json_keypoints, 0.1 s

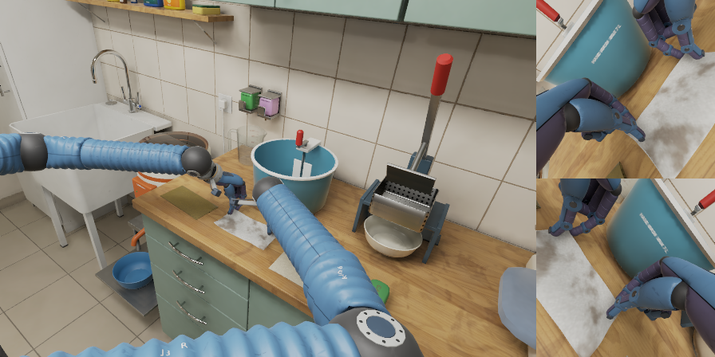R 836 -195 29, 8 2 -100, 95 32 8, 3, tips 17 28 145, 15 55 142, 6 36 73, -9 33 64. L 837 -42 30, 8 -3 -100, -95 30 -8, 4, tips 17 -26 145, 15 -55 142, 6 -35 72, -8 -33 66. Camera 179 -591 669, 72 46 -52, 57 -82 6
{"right": {"points": [826.8, -197.9, 148.8, 825.5, -198.8, 28.3, 847.0, -191.6, 30.2], "thumb": [16.7, 27.7, 144.7], "index": [15.1, 54.8, 142.3], "middle": [6.3, 36.2, 72.6], "ring": [-8.8, 33.0, 64.0]}, "left": {"points": [827.1, -39.1, 149.7, 825.4, -39.0, 29.1, 847.8, -45.9, 31.1], "thumb": [16.6, -26.2, 144.8], "index": [15.3, -54.5, 142.4], "middle": [6.3, -35.0, 71.6], "ring": [-8.5, -32.6, 65.8]}}

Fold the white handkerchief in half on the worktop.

{"right": {"points": [828.4, -197.9, 148.6, 820.4, -201.1, 27.5, 855.2, -189.5, 30.5], "thumb": [15.0, 17.8, 144.7], "index": [14.9, 65.0, 142.2], "middle": [6.4, 33.9, 78.9], "ring": [-8.8, 31.6, 69.5]}, "left": {"points": [828.6, -39.5, 149.8, 821.4, -37.7, 28.7, 854.8, -48.1, 31.7], "thumb": [14.9, -18.4, 143.8], "index": [14.5, -65.1, 142.2], "middle": [6.4, -34.3, 79.2], "ring": [-8.5, -31.8, 70.4]}}
